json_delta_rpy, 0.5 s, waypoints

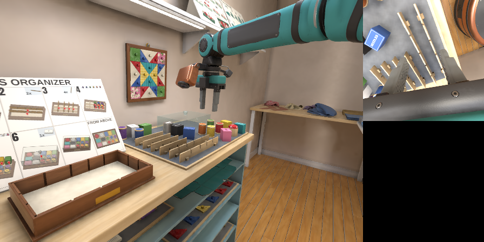R 470 -387 1025, 0 0 -100, -84 54 0, 53. Camera 365 355 1136, 27 -94 -22, -96 -28 4

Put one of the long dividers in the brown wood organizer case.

{"arm": {"position": {"x": 47.7, "y": 34.2, "z": -80.0}, "rotation": {"roll": 0.4, "pitch": -0.1, "yaw": 10.8}, "grip": 0.25}}
